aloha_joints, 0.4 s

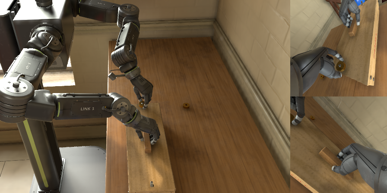R joints 51 101 -71 123 68 -35 30, 410 -412 109, 0 2 -100, 100 9 0, 17, tips 13 23 105, 18 53 105, 3 53 105, -10 52 103, -23 52 91. L joints 82 -8 -96 93 46 -69 69, 407 -225 111, 1 0 -100, -77 64 -1, 12, tips -1 -23 104, 26 -58 106, 5 -37 58, -8 -34 52, -18 -34 48. Torso joints 743. Base. Camera 349 -1167 893, 6 78 -62, 100 -7 0
[1.423, -0.137, -1.679, 1.618, 0.811, -1.211, 1.209, 0.15, -0.001, -0.023, 0.104, 0.026, -0.058, 0.106, 0.005, -0.037, 0.058, -0.008, -0.034, 0.052, -0.018, -0.034, 0.048, 0.884, 1.764, -1.237, 2.139, 1.179, -0.613, 0.524, 0.21, 0.013, 0.023, 0.105, 0.018, 0.053, 0.105, 0.003, 0.053, 0.105, -0.010, 0.052, 0.103, -0.023, 0.052, 0.091, 0.743, 0.000, 0.000, 0.000]

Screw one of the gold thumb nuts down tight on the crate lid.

[1.423, -0.137, -1.678, 1.618, 0.811, -1.210, 1.208, 0.13, 0.015, -0.026, 0.103, 0.013, -0.054, 0.104, 0.005, -0.037, 0.058, -0.008, -0.034, 0.052, -0.018, -0.034, 0.048, 0.884, 1.764, -1.235, 2.140, 1.180, -0.613, 0.523, 0.02, 0.014, 0.045, 0.098, 0.017, 0.038, 0.100, 0.003, 0.050, 0.103, -0.010, 0.048, 0.101, -0.023, 0.052, 0.091, 0.743, 0.000, 0.000, 0.000]
